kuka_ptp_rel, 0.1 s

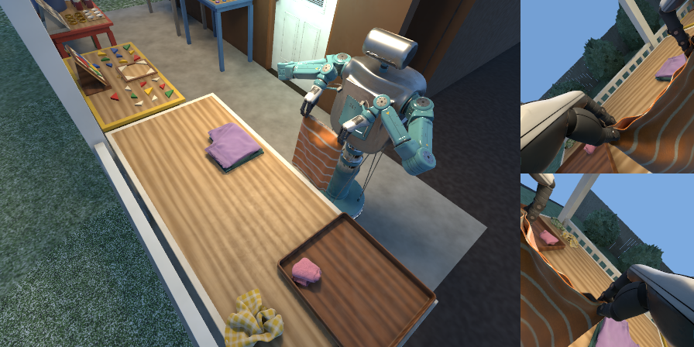R joints 85 37 -61 141 48 -107 77, 421 -109 1133, 24 4 -97, 96 15 24, 0, tips 14 39 125, 22 50 126, 3 50 126. L joints 83 40 -58 143 50 -107 75, 419 123 1133, 23 -4 -97, -96 14 -23, 0, tips 19 -39 126, 26 -51 126, 4 -48 126. Torso joints 328. Base. Camera 1275 599 1970, -40 -49 -77, -80 60 4

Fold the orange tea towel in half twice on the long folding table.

; hold
